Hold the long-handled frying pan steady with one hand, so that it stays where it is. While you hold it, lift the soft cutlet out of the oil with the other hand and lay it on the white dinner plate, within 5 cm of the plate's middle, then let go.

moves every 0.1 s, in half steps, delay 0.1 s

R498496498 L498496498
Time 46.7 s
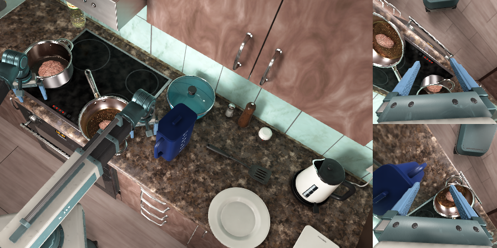C559 R496818418500600500403500477080e483755395 L381818449500600500403500476080e376755424

R488496496500504502500 L502496502502506500500
R472496496501512504500 L509496509506518499500
R454496496503522506500 L518496517512532500500
R438496496503530508500 L523494525516542500500
R426496496501536510500 L528494532520552501500
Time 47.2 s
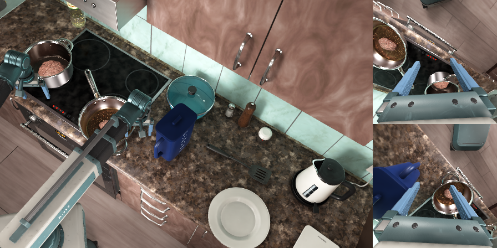C559 R487817418495600502400496492080e477755394 L385817454501600508400501498080e379755423

R418494497500542512500 L531492536522560503500
R415492501500546516500 L533488539523562507500
R419492503500548518500 L535486539525562509500
R424492508498548518500 L537484539525562511500
R430490509496548518500 L535482539526560514500
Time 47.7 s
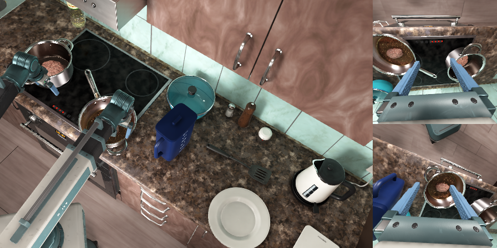C559 R465816419483598506408482535080e465755391 L394815465504596528416488553080e385755423

R438490514494550517500 L535480539526560516500
R443488517493550519500 L535478539526558518490
R449486519493548519500 L535476539527558522500
R455486522491548519500 L535474539529558524500
R462486525489548521500 L535472539529556526500
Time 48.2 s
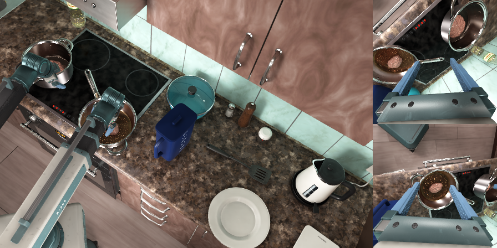C559 R451814424471595510434473570080e461755393 L403810476507589546457461581080e391755422

R470484528489546521500 L533470539529554528500
R477484533489546521500 L533468539530552532500
R485482536487546520500 L535466537530550534500
R493482539485546522500 L535464537530550534500
R500480542483546522500 L533462539529548536500
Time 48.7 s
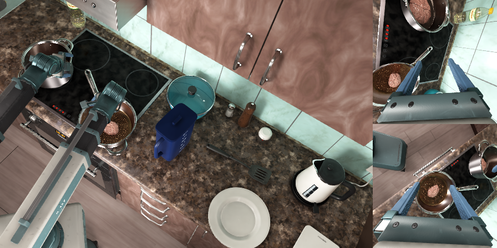C559 R444811435456589515482476595080e463755401 L414802488510575565520434572070e399755423

R508480547483544524500 L533462537531544540500
R513478550483542524500 L535460537531544542500
R520478549483538522500 L534460535529540540500
R524480546483534518500 L528462530526534536500
R522484535486526514500 L521468521520524529500
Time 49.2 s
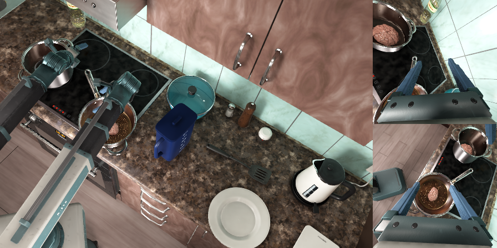C559 R448806447445582519520491598080e471755410 L423794498512561578565436540070e405755425

R515486524490518511500 L514474514515516520500
R508488513495512505500 L507482507510510513500
L502490502
hold
R498496498
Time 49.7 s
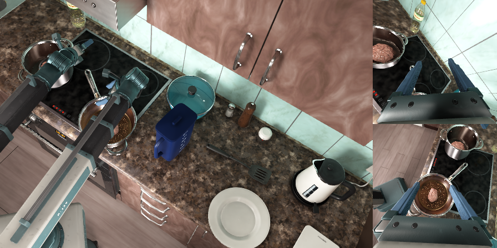C559 R452805453442579520533499594080e477755416 L426790502513556582578443526070e408755426

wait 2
L497496496
hold
L497494496
L497496496
hold
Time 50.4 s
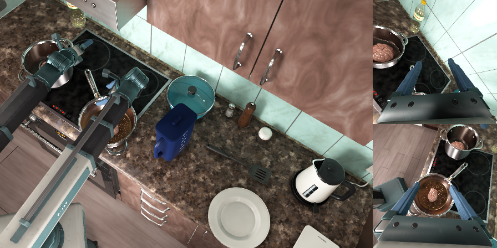C559 R452805453443579520533499594080e477755416 L426790501513555582578443526070e408755426

hold
hold
R499502496 L498502498
R499512496e502516500 L498510498e498516500
R498522498e502526502 L498520498e498526500
R498530498e502534502 L499530496e498534500
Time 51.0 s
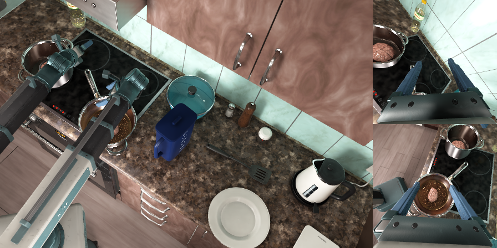C559 R452808453443579520533499594080e477758416 L426793502513555582578443526070e408758426

R498538498e500540502 L499540496e498540502
R498546498e496542501 L499546496e499542504
R498552498e494544503 L498550498e499544506
R499550496e496542501 L496548497e499542504
R499548496e498542500 L497548496e498542502
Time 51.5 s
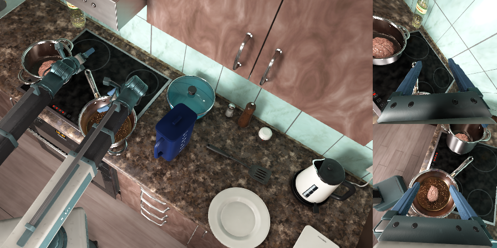C559 R452821453444580520533499595080e476770416 L426806502513557581578443527070e408770427

R498546498e500542502 L499544496e500542502
R498544498e500542502 L500542498e500542502
R498548498e500542502 L498546498e500542502
R498548498e500542502 L498546498e500542502
R498546498e500542502 L498546498e500542502
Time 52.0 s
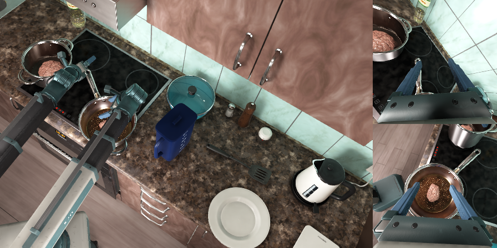C559 R452833453444581520533499594080e476782416 L426818501513557581578443528070e408782427

R498546498e500542500 L498544498e500542502
R499546496e502542500 L499544496e498542500
R499548496e500544502 L499546496e498544502
R498546498e502542502 L498544498e500542502
R498544498e502542502 L498544498e500542502
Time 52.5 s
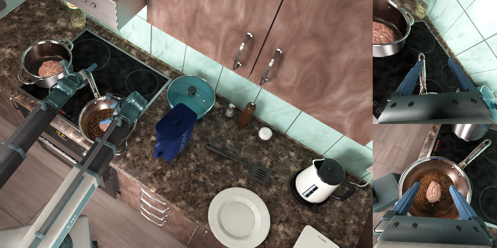C559 R452846453444580520533499594080e476795416 L426831501513557581578443527070e408795426

R498546498e500542502 L498546498e500542502
R498548498e500544502 L498546498e500544502
R498546498e500542502 L498544498e500542502
R500546498e502542502 L498542498e498542500
R500540498e504542501 L498538498e498542498
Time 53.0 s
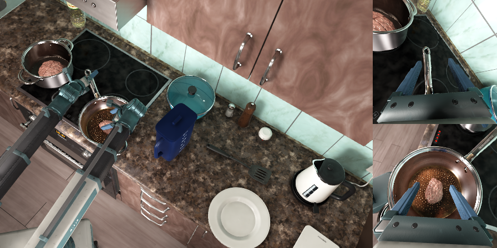C559 R452858453444580520533499594080e476807416 L426843501513557581578443527070e408807427

R498530498e506540499 L498530498e499540496
R498520498e504526501 L501518496e498526498
Re502512500 L501506496e500512500
Le498500502
R498496498
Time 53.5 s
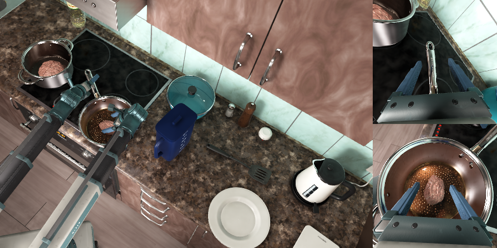C559 R452863453443579520533499594080e477813416 L426848501513555582578443526070e408813426

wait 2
L499510504494502503500
L498524512485504506500
L500532516481504508500
L500534516479504507475
L500528512483504508500
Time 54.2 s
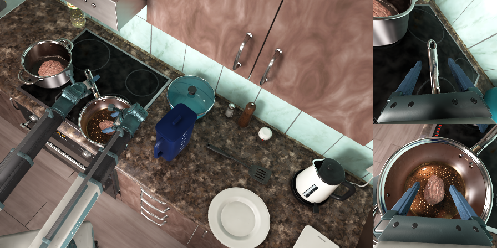C559 R452863453443579520533499594080e477813416 L426854504512565575581450531070e409813435

L499520508487504506500
L499508504
L498500500498500500500
hold
L498496498500500500460
